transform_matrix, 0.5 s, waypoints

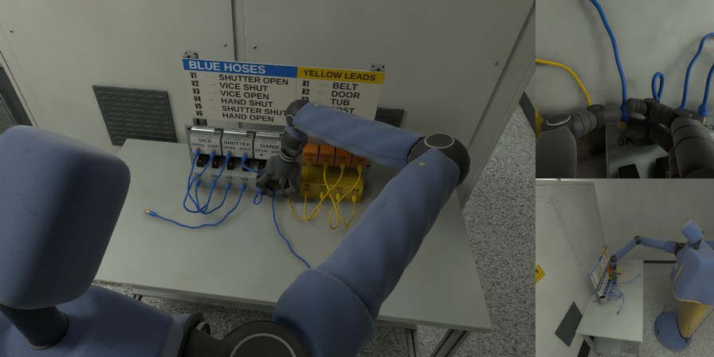R 850 -157 43, 0 24 -97, 2 97 24, 5, tips 0 -16 159, 15 10 161, -15 13 159. Base. Camera -105 -270 1073, 70 10 -71, 14 -99 0
matrix: -1.000 0.017 0.002 0.850 0.017 0.970 0.241 -0.157 0.002 0.241 -0.971 0.043; gripper: 0.005; thumb: 0.000 -0.016 0.159; index: 0.015 0.010 0.161; middle: -0.015 0.013 0.159
base: 0.000 0.000 0.000

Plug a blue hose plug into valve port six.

matrix: -1.000 0.018 0.002 0.856 0.018 0.971 0.240 -0.156 0.002 0.240 -0.971 0.044; gripper: 0.000; thumb: 0.000 0.003 0.146; index: 0.015 -0.007 0.151; middle: -0.015 -0.002 0.151
base: 0.000 0.000 0.001
